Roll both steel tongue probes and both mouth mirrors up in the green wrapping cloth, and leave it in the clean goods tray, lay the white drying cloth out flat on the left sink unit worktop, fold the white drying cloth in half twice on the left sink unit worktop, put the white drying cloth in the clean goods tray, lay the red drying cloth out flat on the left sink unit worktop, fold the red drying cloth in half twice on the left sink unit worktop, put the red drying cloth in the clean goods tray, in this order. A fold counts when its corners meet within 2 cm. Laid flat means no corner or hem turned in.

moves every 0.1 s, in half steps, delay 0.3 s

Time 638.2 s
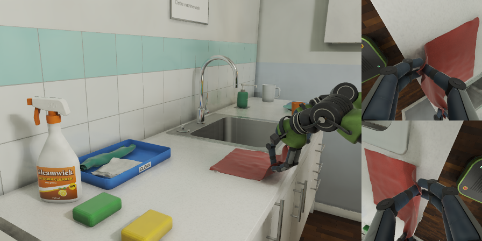C514 R600577494469595506593532481000t500489645i512501646m488502646e706556453 L571578448483595528451468581000t500508644i512494645m488494645e646556361

R459480523494502475500 L460480525477500487500
R459484523494502475500 L460484525477498487500
R457488522495502473500 L460488525478498485500
R456494524495500473500 L459494526478498485500
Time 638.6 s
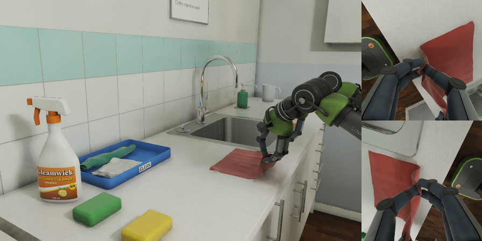C514 R594573498481598503596519481000t500489645i512501646m488502646e692554459 L565573452490598517449481584000t500508644i512494645m488494645e635554372

R456500524495500473500 L459500526477500487500
R456506524495500473500 L459506526477500487500
R457510522496500476500 L460510525477500487500
R459514523496500476500 L460512525480500487500
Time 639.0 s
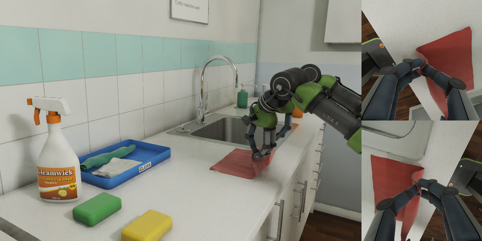C514 R587572502496600500598504479000t500489645i512501646m488502646e677549466 L558572456498600504447496585000t500508644i512494645m488494645e624549383

R460516522496500476500 L461516523480500487500
R461520520496502476500 L461520523480500487500
R462522519496502479500 L464524523482500488500t500499500i500501500
R464526520496502479500 L465526521482500488500t500498499i500502499m500502499
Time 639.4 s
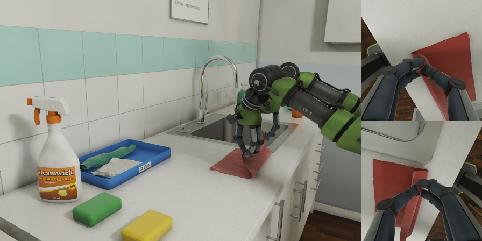C514 R580574506511599497597489480000t500489645i512501646m488502646e665543471 L552574460506599491448511585000t500508644i512494645m488494645e615543393

R464528520496500479500 L467528520482500491500t500497499i500503499
R467528520498500480500 L470528519482498491500t500496499m500504499
R472526516497500485500 L475526516486498492500t500495498i500504498
R479520511499500489500 L480520512489500494500t500494498i500505498m500505498
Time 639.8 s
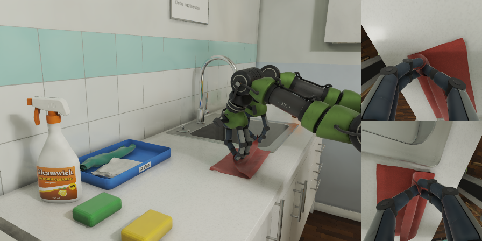C514 R574578509523597494595476479000t500489645i512501646m488502646e654535475 L545578464513597480449524583000t500508644i512494645m488494645e607535401

L489512507
R496504502500500497500 Lt500497499i500503499m500503499
L500500500500500500500t500499500i500501500m500501500
hold
